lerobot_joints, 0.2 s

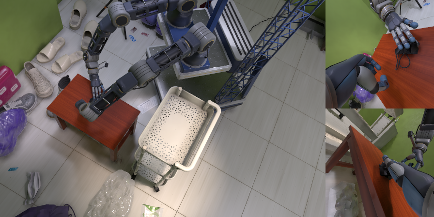R joints -3 92 8 61 -105 -53 36, 728 99 342, -2 36 -93, 9 93 36, 25, tips 46 87 62, 22 120 82, 4 129 86, -15 121 82. L joints 23 87 12 42 31 55 -110, 829 231 416, 0 -1 -100, -37 93 0, 10, tips 15 -23 90, 15 -55 92, 6 -37 62, -8 -34 55. Torso joints 256. Camera 794 878 1842, -25 -35 -90, -95 28 16
{"right_j1.pos": -2.9, "right_j2.pos": 92.0, "right_j3.pos": 7.6, "right_j4.pos": 61.4, "right_j5.pos": -105.5, "right_j6.pos": -52.8, "right_j7.pos": 36.1, "right_grip.pos": 31, "right_thumb_x.pos": 46.3, "right_thumb_y.pos": 87.1, "right_thumb_z.pos": 62.3, "right_index_x.pos": 22.5, "right_index_y.pos": 120.5, "right_index_z.pos": 81.5, "right_middle_x.pos": 3.5, "right_middle_y.pos": 129.0, "right_middle_z.pos": 85.6, "right_ring_x.pos": -14.9, "right_ring_y.pos": 121.5, "right_ring_z.pos": 82.0, "left_j1.pos": 22.7, "left_j2.pos": 87.5, "left_j3.pos": 12.2, "left_j4.pos": 42.2, "left_j5.pos": 31.1, "left_j6.pos": 55.1, "left_j7.pos": -109.6, "left_grip.pos": 12, "left_thumb_x.pos": 14.6, "left_thumb_y.pos": -23.5, "left_thumb_z.pos": 90.4, "left_index_x.pos": 14.8, "left_index_y.pos": -55.1, "left_index_z.pos": 91.7, "left_middle_x.pos": 5.5, "left_middle_y.pos": -36.7, "left_middle_z.pos": 61.9, "left_ring_x.pos": -8.3, "left_ring_y.pos": -33.6, "left_ring_z.pos": 55.4, "t1.pos": 256.3}

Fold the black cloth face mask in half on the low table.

{"right_j1.pos": -3.6, "right_j2.pos": 93.5, "right_j3.pos": 8.0, "right_j4.pos": 60.1, "right_j5.pos": -104.9, "right_j6.pos": -52.0, "right_j7.pos": 35.7, "right_grip.pos": 31, "right_thumb_x.pos": 46.3, "right_thumb_y.pos": 87.0, "right_thumb_z.pos": 62.3, "right_index_x.pos": 22.4, "right_index_y.pos": 120.5, "right_index_z.pos": 81.5, "right_middle_x.pos": 3.5, "right_middle_y.pos": 128.5, "right_middle_z.pos": 86.1, "right_ring_x.pos": -14.4, "right_ring_y.pos": 120.9, "right_ring_z.pos": 82.6, "left_j1.pos": 22.7, "left_j2.pos": 87.5, "left_j3.pos": 12.2, "left_j4.pos": 42.2, "left_j5.pos": 31.1, "left_j6.pos": 55.2, "left_j7.pos": -109.6, "left_grip.pos": 12, "left_thumb_x.pos": 14.7, "left_thumb_y.pos": -23.7, "left_thumb_z.pos": 90.9, "left_index_x.pos": 14.8, "left_index_y.pos": -55.1, "left_index_z.pos": 91.6, "left_middle_x.pos": 5.5, "left_middle_y.pos": -36.8, "left_middle_z.pos": 62.1, "left_ring_x.pos": -8.3, "left_ring_y.pos": -33.6, "left_ring_z.pos": 55.5, "t1.pos": 256.2}
